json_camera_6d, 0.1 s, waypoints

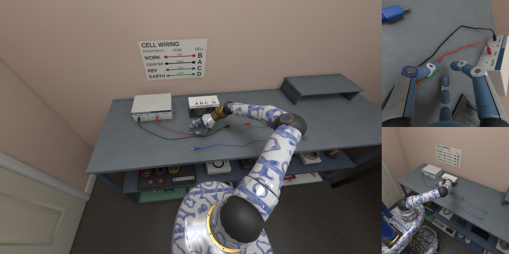R 22 14 888, -74 47 48, -40 -88 25, 26, tips 0 -21 146, 18 10 147, -18 11 147. Base. Camera 726, 0 -64 -77
{"arm": {"position": [0.022, 0.014, 0.888], "rotation": [-0.542, 0.002, -0.840, -0.396, -0.882, 0.254], "gripper": 0.026, "thumb": [0.000, -0.021, 0.146], "index": [0.018, 0.010, 0.147], "middle": [-0.018, 0.011, 0.147]}, "base": [0.000, 0.000, 0.000]}

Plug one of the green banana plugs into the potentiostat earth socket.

{"arm": {"position": [0.020, 0.013, 0.897], "rotation": [-0.543, 0.002, -0.840, -0.395, -0.883, 0.253], "gripper": 0.026, "thumb": [0.000, -0.020, 0.146], "index": [0.017, 0.010, 0.146], "middle": [-0.017, 0.011, 0.146]}, "base": [0.000, 0.000, 0.001]}
